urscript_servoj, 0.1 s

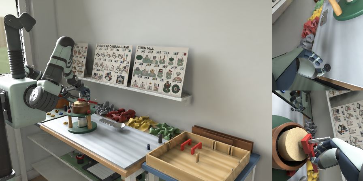R joints 147 -9 48 115 36 10 -11, 477 35 216, 26 -22 -94, 81 58 9, 8, tips 12 30 103, 20 51 105, 5 49 104, -8 36 47. L joints 108 52 34 77 12 -27 -93, 563 346 47, 0 0 -100, -71 70 0, 16, tips 13 -25 105, 20 -54 106, 5 -53 106, -8 -34 56. Torso joints 788. Base. Camera -375 -1211 657, 70 66 -25, 68 -73 -1
servoj([2.5666, -0.1575, 0.8383, 2.0095, 0.6352, 0.1818, -0.1989]) # right
rq_move(231) # right
set_thumb([0.012, 0.030, 0.103]) # right
set_index([0.020, 0.051, 0.105]) # right
set_middle([0.005, 0.049, 0.104]) # right
set_ring([-0.008, 0.036, 0.047]) # right
servoj([1.8891, 0.9142, 0.5979, 1.3451, 0.2030, -0.4627, -1.6190]) # left
rq_move(205) # left
set_thumb([0.013, -0.025, 0.105]) # left
set_index([0.020, -0.054, 0.106]) # left
set_middle([0.005, -0.053, 0.106]) # left
set_ring([-0.008, -0.034, 0.056]) # left
set_torso([0.788])
set_base([0.000, 0.000, 0.0000])

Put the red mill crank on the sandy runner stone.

servoj([2.5614, -0.1512, 0.8439, 2.0153, 0.6382, 0.1938, -0.1936]) # right
rq_move(255) # right
set_thumb([0.015, 0.050, 0.094]) # right
set_index([0.018, 0.038, 0.101]) # right
set_middle([0.005, 0.039, 0.100]) # right
servoj([1.8917, 0.9161, 0.5970, 1.3472, 0.2041, -0.4629, -1.6198]) # left
rq_move(204) # left
set_thumb([0.013, -0.024, 0.105]) # left
set_index([0.019, -0.054, 0.106]) # left
set_base([0.000, 0.000, 0.0001])
